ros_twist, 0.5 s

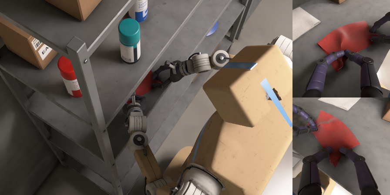R 430 -165 964, 67 38 -64, 50 -87 0, 19, tips 0 -33 146, 0 3 146. L 460 -37 964, 52 -56 -64, -73 -68 0, 0, tips 0 15 144, 0 1 141. Camera 8 523 2578, 23 -34 -91, -83 -56 0

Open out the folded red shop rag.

right_twist: {linear: {x: 0.000, y: 0.001, z: 0.000}, angular: {x: 0.00, y: 0.00, z: 0.00}}
right_gripper: {position: 0.000}
right_thumb: {thumb_x: 0.000, thumb_y: 0.006, thumb_z: 0.001}
right_index: {index_x: 0.000, index_y: -0.001, index_z: 0.002}
left_twist: {linear: {x: 0.000, y: 0.001, z: 0.000}, angular: {x: 0.00, y: 0.00, z: 0.00}}
left_gripper: {position: 0.001}
left_thumb: {thumb_x: 0.000, thumb_y: -0.009, thumb_z: -0.002}
left_index: {index_x: 0.000, index_y: 0.011, index_z: -0.003}
